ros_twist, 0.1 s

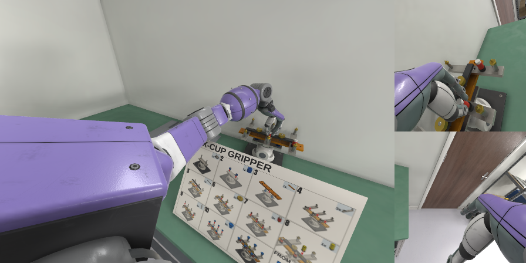R 379 -438 476, 0 0 -100, 98 -18 0, 96, tips 15 -12 123, 21 106 124, 4 106 125, -13 107 122. L 677 396 183, 0 1 -100, -97 24 1, 7, tips 15 -35 124, 24 -56 125, 6 -58 125, -10 -43 56. Base. Head 63 32. Camera 125 80 517, 39 76 -52, 89 -45 0

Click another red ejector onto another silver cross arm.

right_twist: {linear: {x: 0.000, y: 0.000, z: 0.000}, angular: {x: 0.00, y: 0.00, z: 0.00}}
right_gripper: {position: 0.096}
right_thumb: {thumb_x: 0.000, thumb_y: 0.000, thumb_z: 0.000}
right_index: {index_x: 0.000, index_y: 0.000, index_z: 0.000}
right_middle: {middle_x: 0.000, middle_y: 0.000, middle_z: 0.000}
right_ring: {ring_x: 0.000, ring_y: 0.000, ring_z: 0.000}
left_twist: {linear: {x: -0.012, y: 0.001, z: -0.001}, angular: {x: 0.00, y: 0.00, z: 0.00}}
left_gripper: {position: 0.000}
left_thumb: {thumb_x: 0.000, thumb_y: 0.000, thumb_z: 0.000}
left_index: {index_x: 0.000, index_y: 0.000, index_z: 0.000}
left_middle: {middle_x: 0.000, middle_y: 0.000, middle_z: 0.000}
left_ring: {ring_x: 0.000, ring_y: 0.000, ring_z: 0.000}
cmd_vel: {linear: {x: 0.000, y: 0.000}, angular: {z: 0.00}}
head: {pan: 0.00, tilt: 0.00}
